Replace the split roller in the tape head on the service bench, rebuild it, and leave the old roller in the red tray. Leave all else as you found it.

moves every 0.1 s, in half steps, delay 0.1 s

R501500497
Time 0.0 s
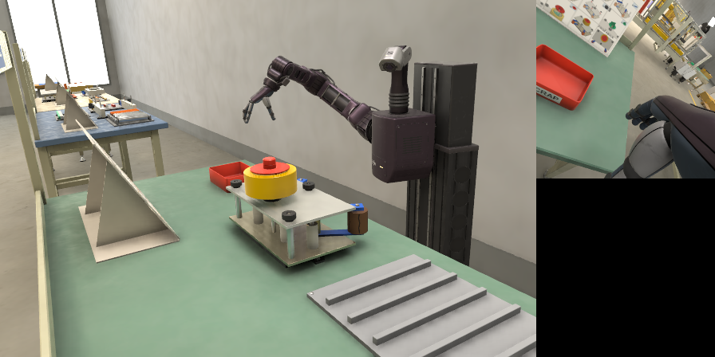C517 R487564644500600500402500480080t513490603i518589604m503589605r489590602l476588586e545541703

R501496497
R502488499e501490502
R502476499e501478502
R501466497e501466502
R501458497e500460500
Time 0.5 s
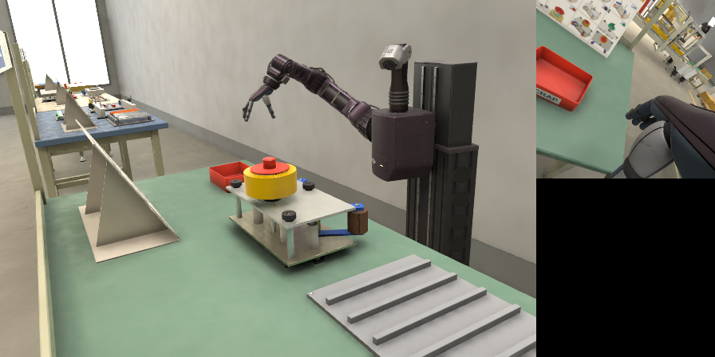C517 R487561644500600500402500480080t513490603i518589604m503589605r489590602l476588586e545536703

R501448497e500456500
R502444499e501452497
R501450497e502454499
R501454497e500458500
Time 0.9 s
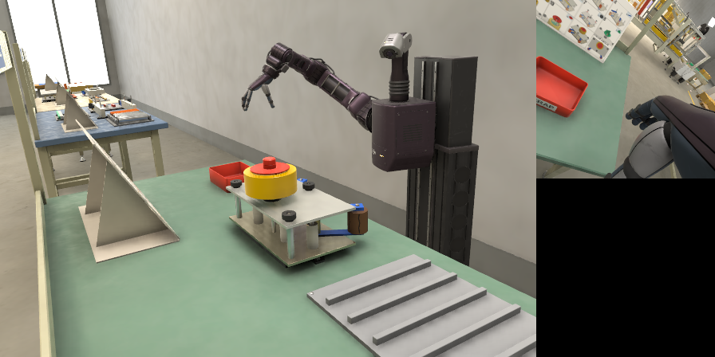C517 R487550644500600500402500480080t513490603i518589604m503589605r489590602l476588586e545527702

R501460497e499460503
R502456499e501458502
R502456499e501458502
R503456497e501458502
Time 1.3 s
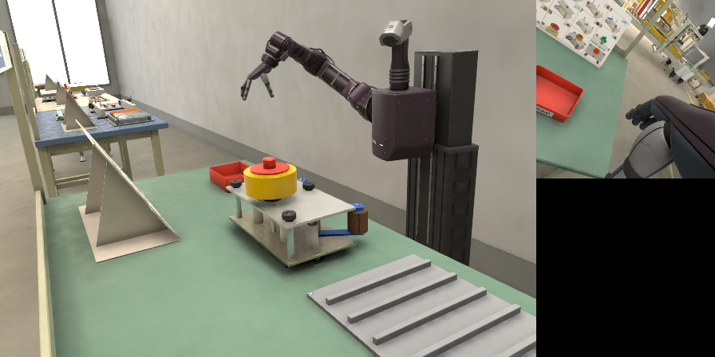C517 R487541644500600500402500480080t513490603i518589604m503589605r489590602l476588586e545518702

R503456497e500458500
R501458497e501458502
R501456497e501458502
R502456499e501458502
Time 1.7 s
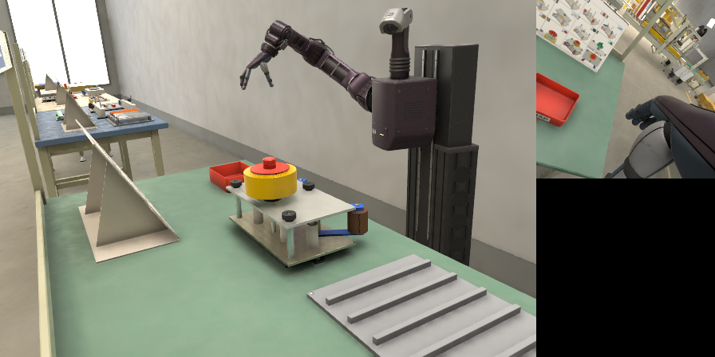C517 R487532644500600500402500480080t513490603i518589604m503589605r489590602l476588586e545509702

R502458499e501458502
R501456497e501458502
R501456497e500458500
R501458497e500460500
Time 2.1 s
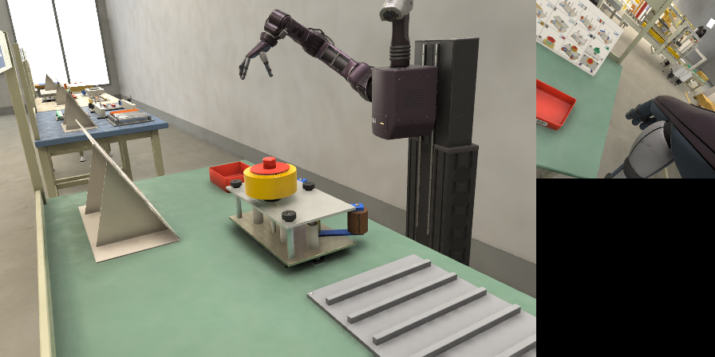C517 R487523644500600500402500480080t513490603i518589604m503589605r489590602l476588586e545500702

R501460497e501460502
R501460497e501460502
R502462499e501462504
R502472499e500466506
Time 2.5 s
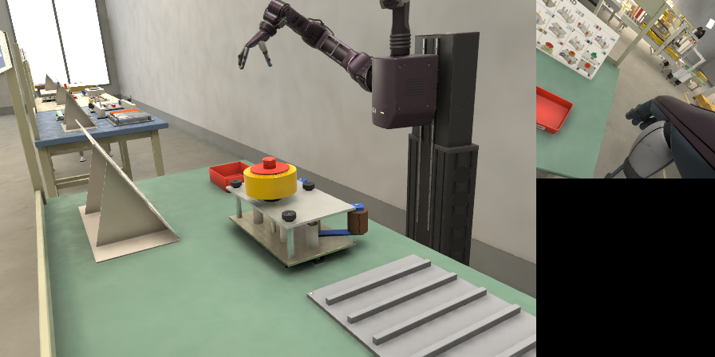C517 R487514644500600500402500480080t513490603i518589604m503589605r489590602l476588586e545491702

R501482497e500478504
hold
hold
hold
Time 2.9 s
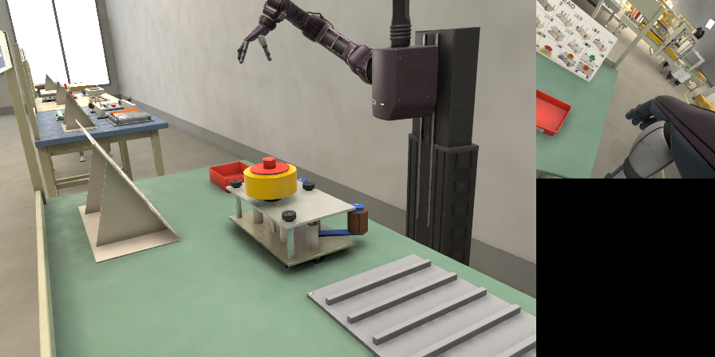C517 R487512644500600500402500480080t513490603i518589604m503589605r489590602l476588586e545488703

B500503501
B501510503
B502519506
R503498490 B503528510
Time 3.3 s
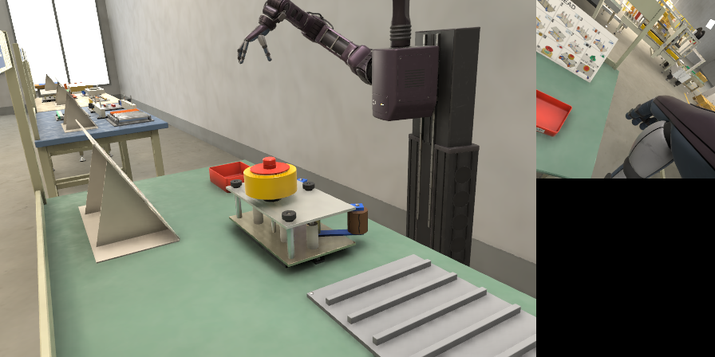C517 R487512641500600499402500480080t513490603i518589604m503589605r489590602l476588586e544488698

B503536512
B504543514
B504550517
B505555519
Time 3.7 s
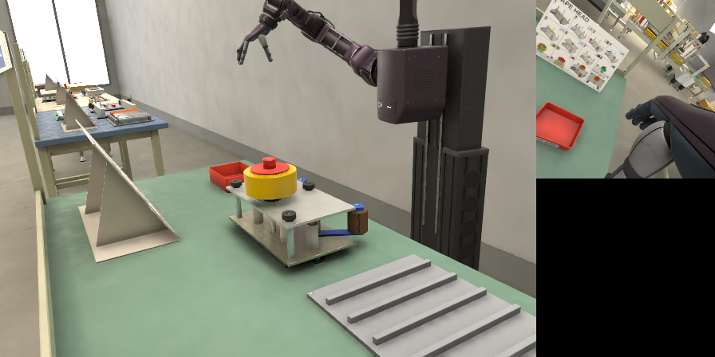C517 R488511622500600500403500477080t513490603i518589604m503589605r489590602l476588586e543488683

B505560520
B505565521
B506569523
B506569523
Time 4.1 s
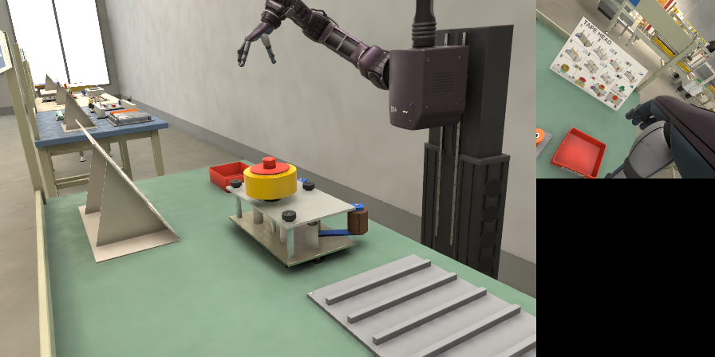C517 R491512584500600500405500470080t513490603i518589604m503589605r489590602l476588586e543488644

B506570524
B505570524
B505568522
B505566522
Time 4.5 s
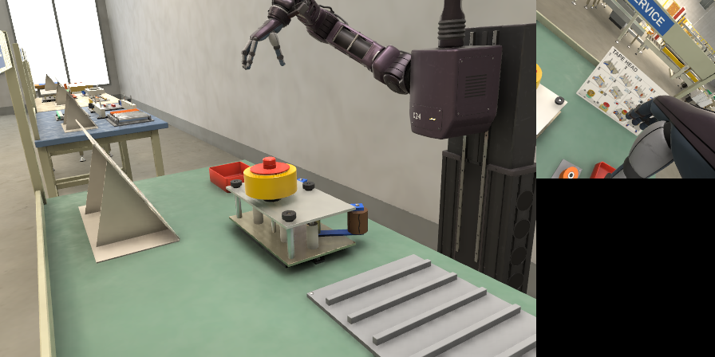C517 R498512545500600500407500463080t513490603i518589604m503589605r489590602l476588586e545488609

B506562521
B505556519
B505551517
B504546515
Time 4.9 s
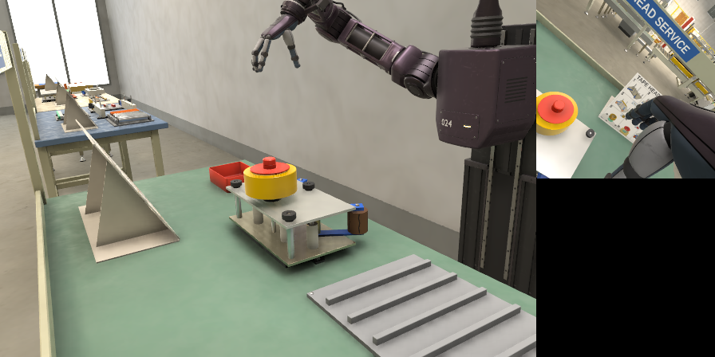C517 R506512511500600500409500458080t513490603i518589604m503589605r489590602l476588586e549488580

B503538513
B503531510
B502522507
B501513504
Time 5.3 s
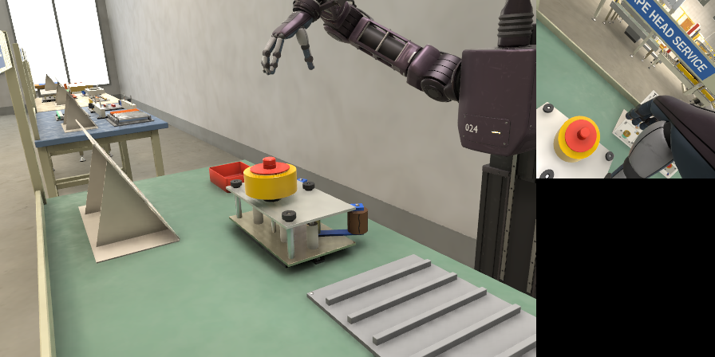C517 R512511492500600500411500454080t513490603i518589604m503589605r489590602l476588586e552488564

B500505502
hold
hold
hold
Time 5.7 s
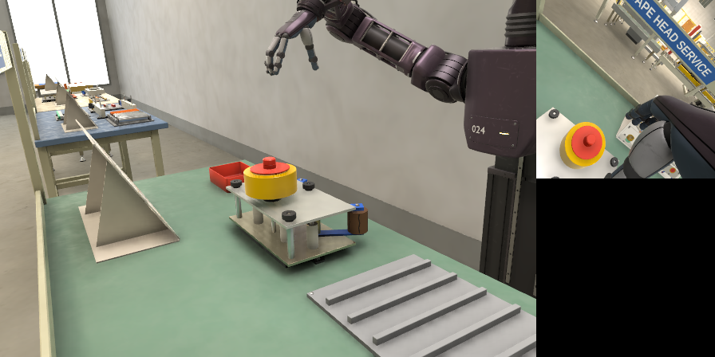C517 R512511490500600500411500454080t513490603i518589604m503589605r489590602l476588586e552488563

hold
R493514492500496500500t500506501i500494501m500493500r500493500l500495503e500502500
R480532488500492500500t500511501i500488501m500488500r500488500l500491504e493508498
R462554480500488500500t500512501i500487501m500488500r500488500l500491504
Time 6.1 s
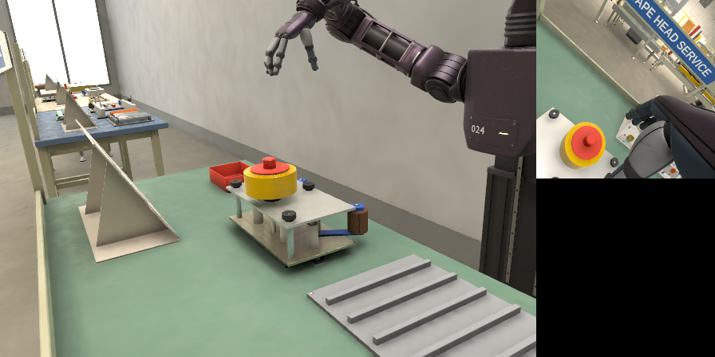C517 R511514489500600500412500452080t513493604i518585605m503586605r490586602l476585587e552489562

R451574474500486500500t500506501i500498500m500499500r500495500l500496502
R448590471500482500500t501524499i500489500m500495500r500496500l500497502
R453594473501480502500t500508500i500497500m500497500r500497500
R464598480499480503500t501526496i500486499m500490499e477542492
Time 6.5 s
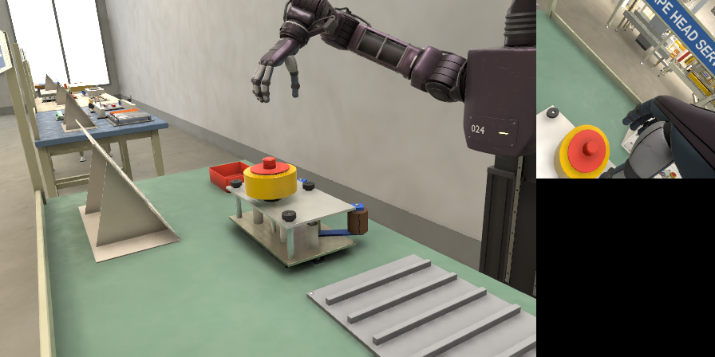C517 R501529484501600500418501443051t513511605i518573606m503577605r490577602l476578591e545497559

R478596487499482503500t500490500i500503500m500498500
R489578494498486501500
R497554497500490500500i500507500
R502528499
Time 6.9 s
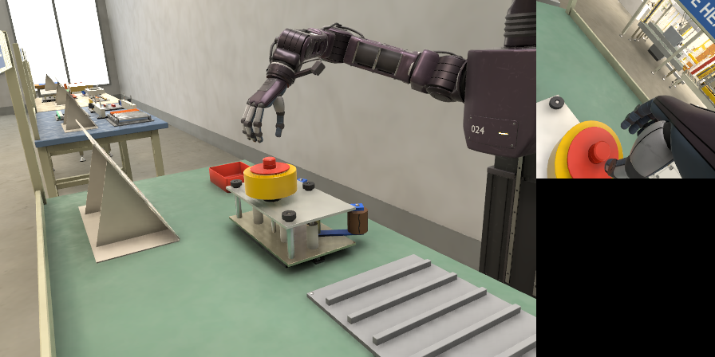C517 R496547482500600500425500433052t513508605i518573606m503573605r490575602l476577591e542504558

hold
hold
hold
hold
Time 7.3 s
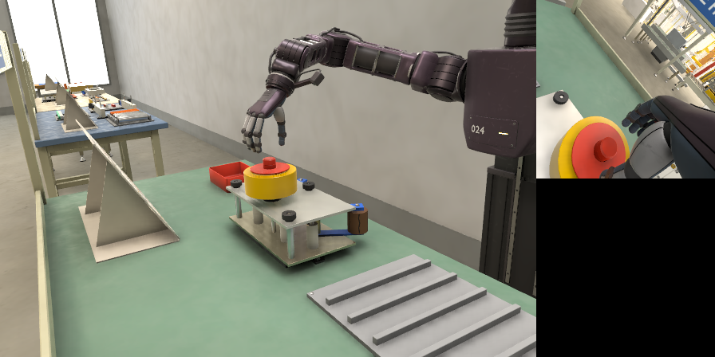C517 R496550482500600500426500433057t513504605i518574606m503574605r490575602l476577591e542505559

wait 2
R504498499
hold
R503498497
hold
R504498499
hold
Ri500501500
Rt500496500i501504500m500503500r500494499l501498501
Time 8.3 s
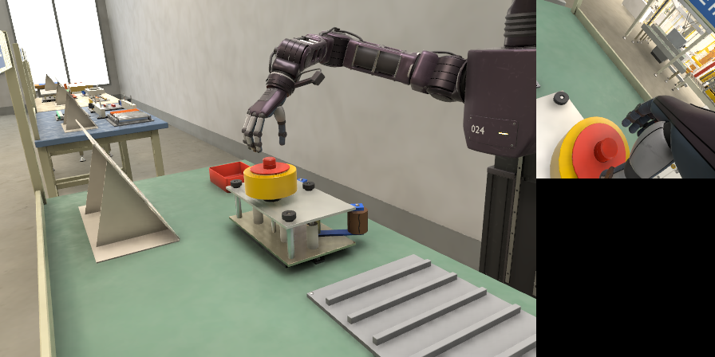C517 R497550482500600500426500433057t513504605i518574606m503574605r490575602l476577591e542504559

Rt500491499i501510500m501508500r500476492l502485502
Rt500487499i502512499m502513500r501461472l506462492
Rt500489499i502510499m502512500r502467460l506458470
Rt500493499i501505499m501508500r502484467l503474457
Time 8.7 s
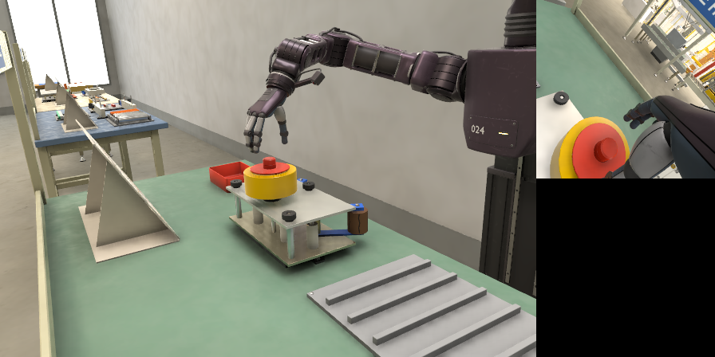C517 R497550482500600500426500433080t513492604i520587605m505586606r491536576l482537583e542504559

Rr501497483l500495467
Rl499503487
Rr500500498l500501497
R501504497t500511501i500488501m500488500r500501496l500500499
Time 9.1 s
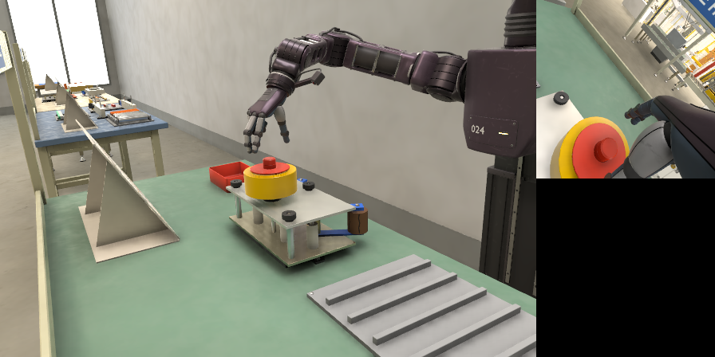C517 R497550482500600500426500433080t513490603i520589604m505589606r492533559l482533551e542504559

R499514496498498501500
R496524495t500512501i500488500m500489500r500500498
R497530497t500504500i500497500
R501532497t500505500i500499500l500500499
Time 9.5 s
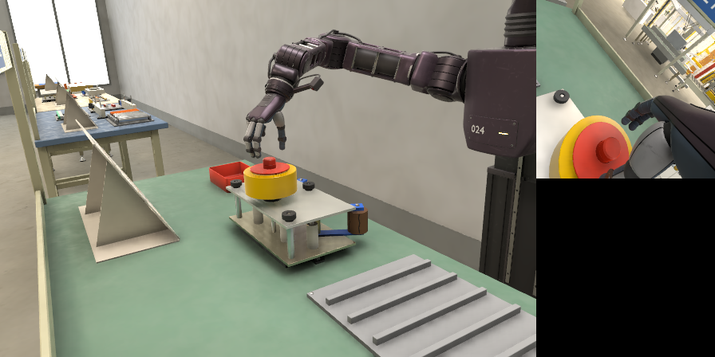C517 R496554481500600500427500432061t513502605i520575605m505576606r492534556l482532551e541507558

R503528497t501520499i499491500m500490499r500500498l501501498
R504518499t500507500i500497500m500497499r500500499l500500499
Rt500497500i500501500m500501500
R502500499t499490500m500504500r500500501l500500501
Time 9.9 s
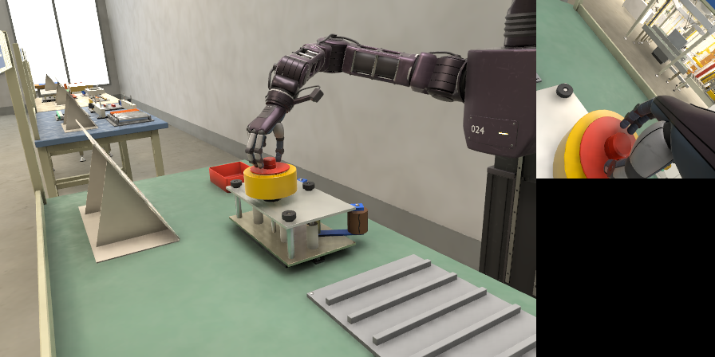C517 R496559481500600500427500432048t513511605i520572606m505572605r492534555l482533549e541508558

hold
hold
Rt500504500i500497500m500495500
hold
Ri500496500m500495500
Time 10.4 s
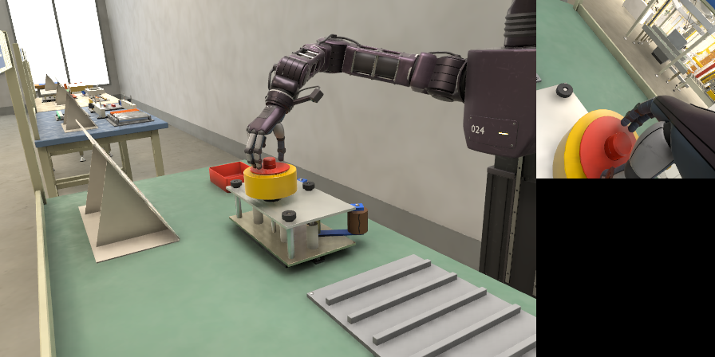C517 R496559481500600499427500432053t513507605i520573606m505572605r492534556l482533550e541508558

Rt500504500i500496500m500495500
Rt500504500i500496500m500495500
Rt500504500i500496500m500495500
Rt500504500i500495500m500495500
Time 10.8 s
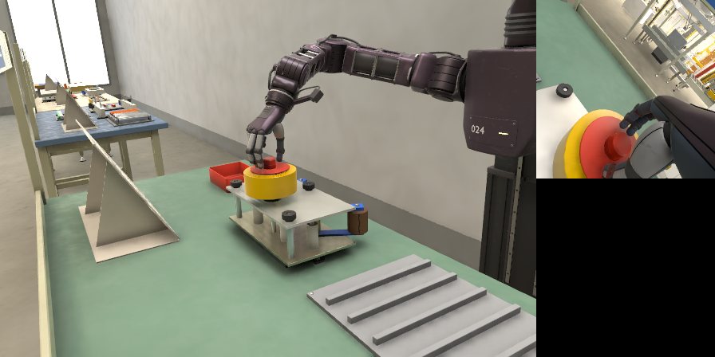C517 R496559481500600499427500432043t513511605i520568606m505566605r492534556l482533550e541508558

Rt500504500i500495500m500495500
Rt500504500i500494500m500495500
Rt500504500i500494500m500495500
Rt500505500i500494500m500495500
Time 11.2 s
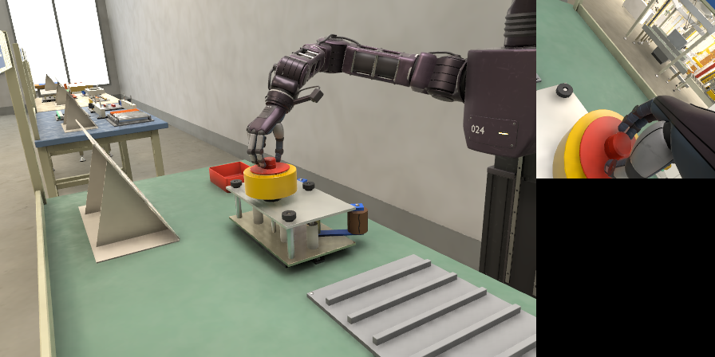C517 R496559481500600499427500432032t513516605i520561606m505559605r492534556l482533550e541508558

Rt500505500i500494500m500495500
Rt500505500i500494500m500499500
Rt500505500i500499500m500501500
Rt500507498i500495498m500496498
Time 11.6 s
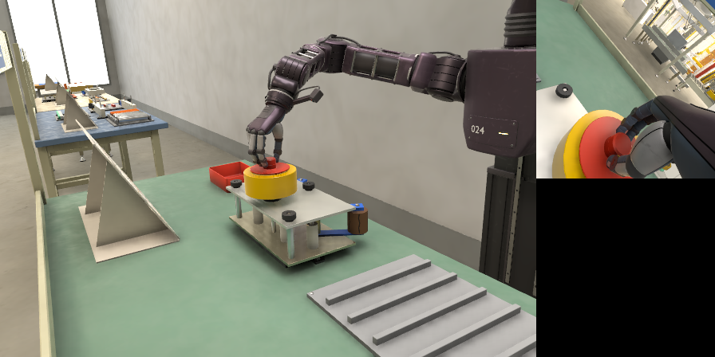C517 R495558481500600499427500432024t513521605i520557606m505557606r492534556l482533550e541508558

Rt501519494i499489496m500489496r500500498l500500498
Rt503528489i498483494m499484494
Rt503528489r500500497l501500498
Rt503529488i497483494l501501498
R504494499m500486494r500500498
R502492499t503530487i497483494m500485493r500500498l500500498
R502488499t503531486i498482494m500484493r500500498l500500498
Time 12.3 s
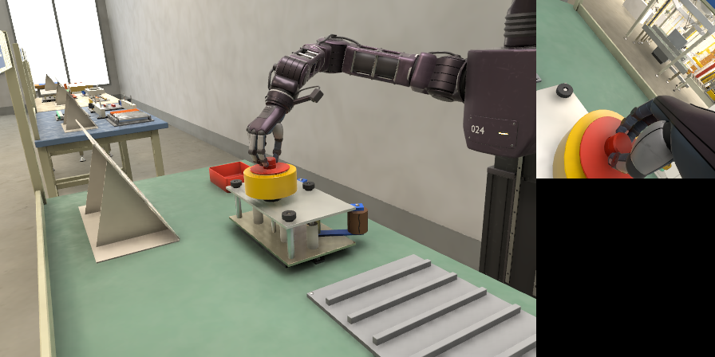C517 R495559481500600500427500432020t513523604i520555605m504555605r492534552l483534546e541508558

R502486499r500500498
R502482499t503532485i497481493r500500498l500500498e505486502
R504486500r500500498
R504480499
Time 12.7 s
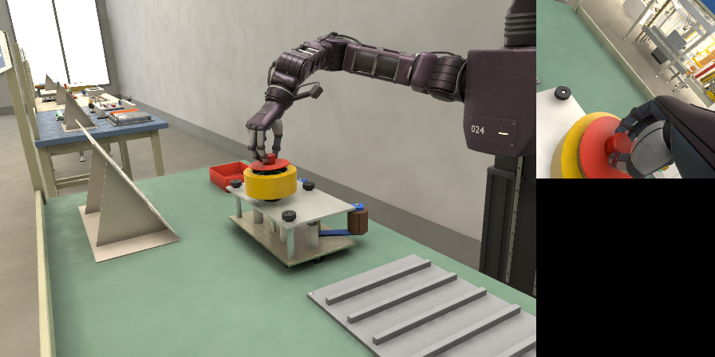C517 R495556481500600499427499432019t513523604i520555605m504554605r492534549l482534544e541506558

R503474503
R502472527r500501499l500501499
R502476555500502500500
R502490583
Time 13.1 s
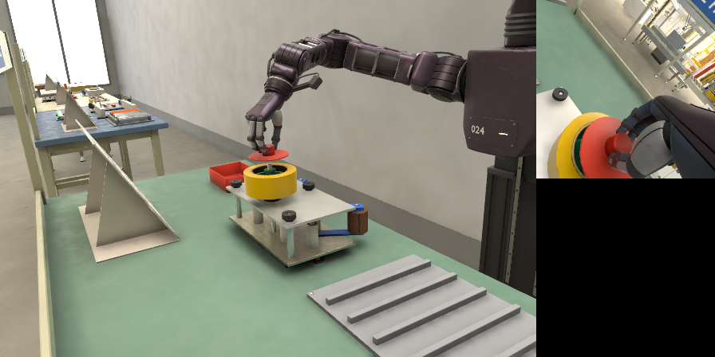C517 R495551487500600499426500432019t513523604i519555605m503554605r492534548l482534543e544506563

R500506601500502500500
R501516607502504499500r499501499l500501500
R500516605
R500516605
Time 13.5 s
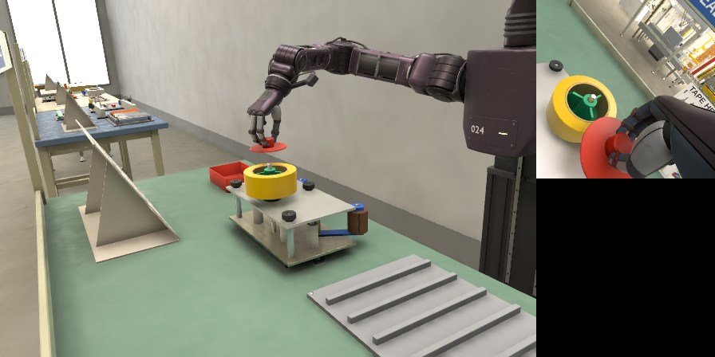C517 R495553509500600500425500434019t513523604i519555605m503554605r491535547l482535543e552514578

R500518605500502500500
R498530601500504500500
R500544594
R499566575502504499500
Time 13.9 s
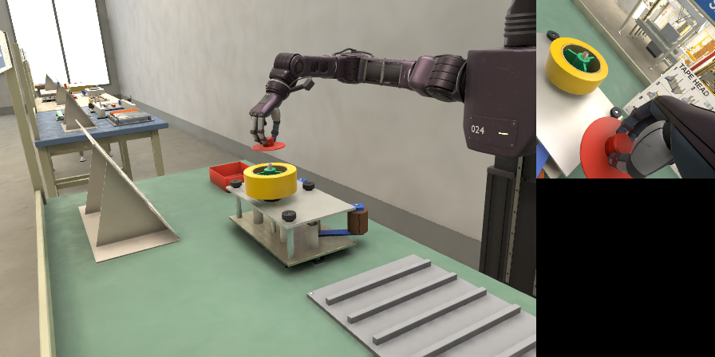C517 R495559530500600499424499435019t513523604i519555605m503554605r491535547l482535543e563522589

R499586554
R501600530502504499500
R500606511
R500606500501504502500
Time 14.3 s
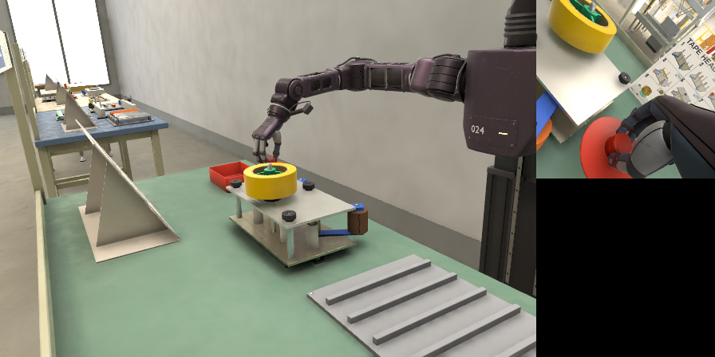C517 R495580538501600500422500437019t513523604i519555605m503554605r491535547l482535543e566527592

R501602497
R502590499
R502570499
R501548497
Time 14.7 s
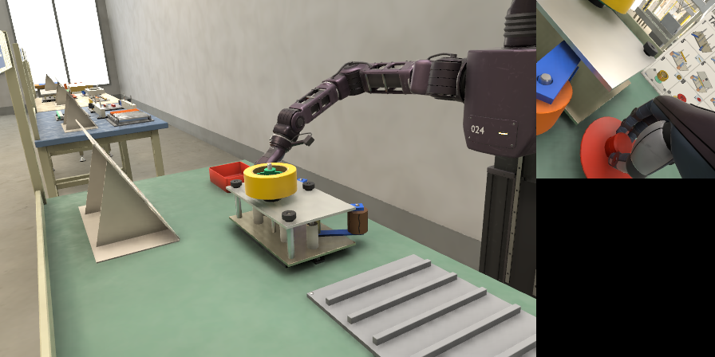C517 R495599538500600500422500438019t513523604i519555605m503554605r491535547l482535543e562528589

R503530497
R502514499500502500500t502531486r500501500
hold
hold
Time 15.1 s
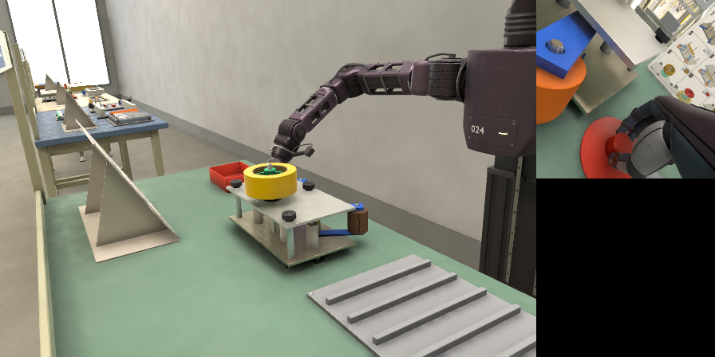C517 R495603538500600500421500439019t512523604i519555605m503554605r491536547l482535543e561529588

hold
hold
R501500497
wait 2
R501500497t502525491i499486495m501488495
R501498497t500509498i500495499m501496499
Rt500499500i500501500m500501500
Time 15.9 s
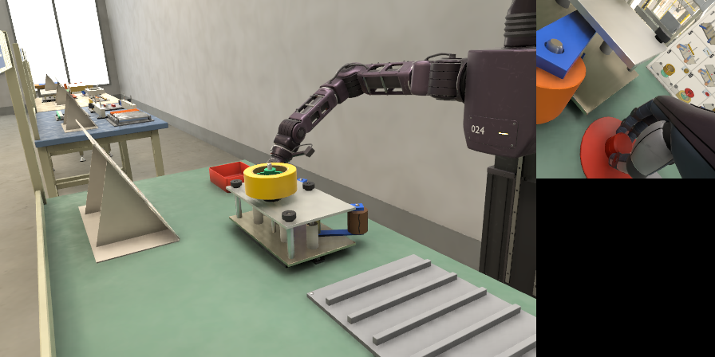C517 R495603538500600500421500439020t512522604i520555605m504554605r491536547l482535543e561529588

R501494497t500497500i499504500m499503500
R501478497t500496500i499505500m499505500
R503460497t501484499i500517499m500517499r500500501l501498502
R502434495500502500500t501475500i500526500m501527500r500498505l500499502
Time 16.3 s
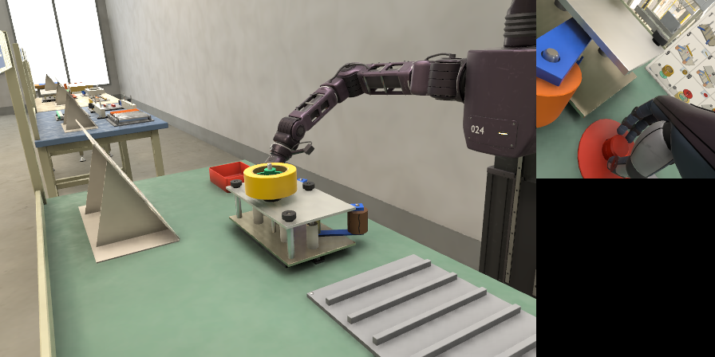C517 R494599538500600500421500439034t512516605i519563606m503562605r491536548l482535543e562529589

R502414493500504500500t501473499i500526499m501528500r500499504l500498504
R500402478500506500500m502518500
R501400463500506500500i500506498r500499503l500500502
R498406445500506500500l501500501
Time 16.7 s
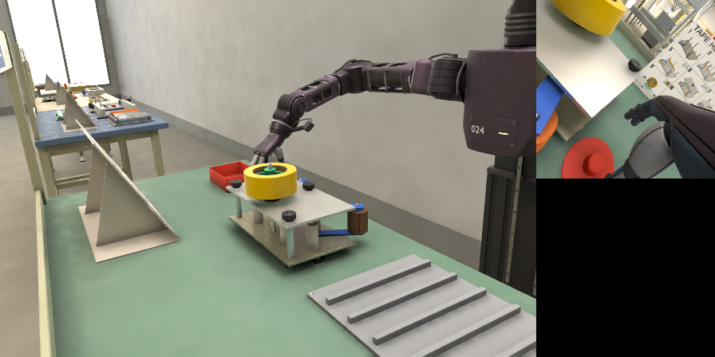C517 R494579534500600500419499442080t513490603i519588605m505589606r491535552l481533547e564526590

R497416431500508500500r500499503l501500501
R495428416502508499500l500500501e456464459
R494438408502506499500i501503499l500500501e451458450
R494448402500506500500l500500501e450458442
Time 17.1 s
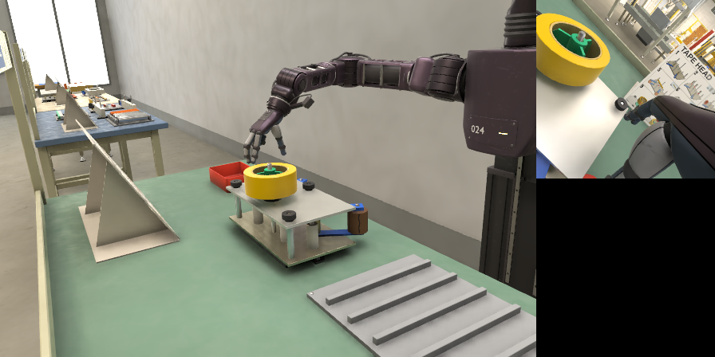C517 R493564518500600500416500446080t513489603i519586605m505590605r491534555l482533548e555520583

R495458397500506500500
R495468393500506500500l500500501
R494478391500506500500
R495486393500506500500t500501500
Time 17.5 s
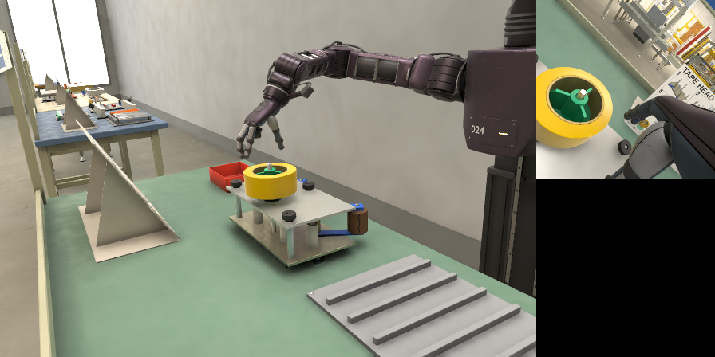C517 R491557496500600501414501450080t513489603i520587605m505590605r491534555l482533549e544512567

R496492401499504503500l501500501
R498496422499504503500
R501500446e485490455
R503498473e493492477
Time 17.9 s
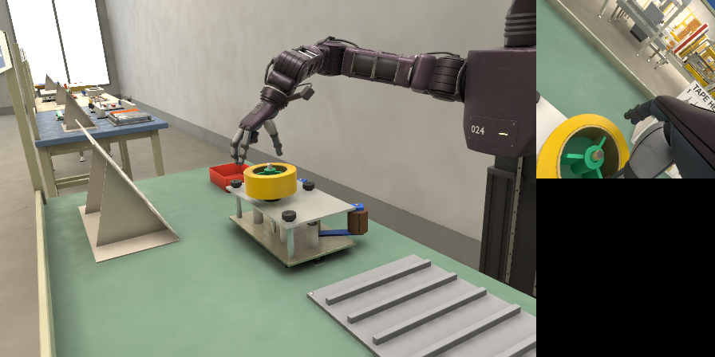C517 R490556479500600501412500452080t513490603i520588605m505590605r491534555l482533550e538509553

R503498490e500494494
hold
hold
hold
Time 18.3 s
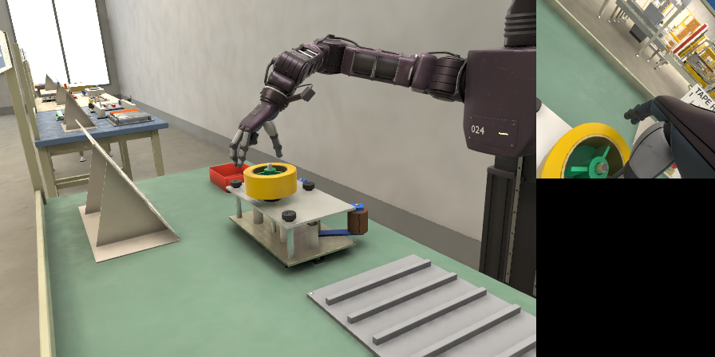C517 R490556478500600500412500452080t513490603i520588605m505590605r491534555l482533550e538509552

hold
hold
R503498501
hold
R504498500
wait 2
